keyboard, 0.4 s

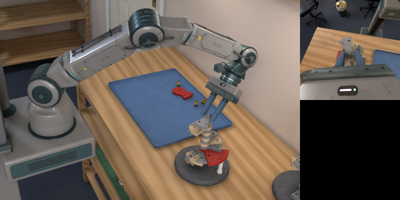R 223 793 1101, -47 77 -43, -68 0 73, 30. Base. Camera 1024, 2 56 83, 100 -3 0

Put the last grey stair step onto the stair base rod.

> a1 f4 x9
